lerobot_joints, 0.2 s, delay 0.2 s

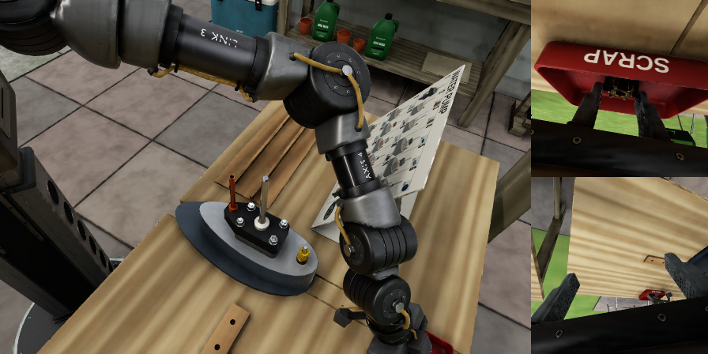R joints 96 21 -92 140 -69 -17 140, 378 -43 1062, 17 40 -90, -92 40 0, 110. L joints 46 67 -78 76 -21 -26 110, 558 633 827, 56 27 -78, -44 90 0, 42. Torso joints 816. Base. Camera 521 327 1468, -55 31 -77, 44 90 5
{"right_j1.pos": 96.0, "right_j2.pos": 20.8, "right_j3.pos": -92.1, "right_j4.pos": 139.7, "right_j5.pos": -69.5, "right_j6.pos": -16.6, "right_j7.pos": 140.4, "right_grip.pos": 100, "left_j1.pos": 45.6, "left_j2.pos": 66.5, "left_j3.pos": -78.3, "left_j4.pos": 76.0, "left_j5.pos": -20.8, "left_j6.pos": -26.1, "left_j7.pos": 109.8, "left_grip.pos": 38, "t1.pos": 816.5, "forward.pos": 0.0, "left.pos": 0.0, "turn_left.pos": 0.0}

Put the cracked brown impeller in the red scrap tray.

{"right_j1.pos": 96.0, "right_j2.pos": 20.8, "right_j3.pos": -92.1, "right_j4.pos": 139.7, "right_j5.pos": -69.5, "right_j6.pos": -16.6, "right_j7.pos": 140.4, "right_grip.pos": 100, "left_j1.pos": 45.6, "left_j2.pos": 66.5, "left_j3.pos": -78.3, "left_j4.pos": 76.0, "left_j5.pos": -20.9, "left_j6.pos": -26.0, "left_j7.pos": 109.8, "left_grip.pos": 55, "t1.pos": 816.6, "forward.pos": 0.1, "left.pos": 0.0, "turn_left.pos": 0.0}
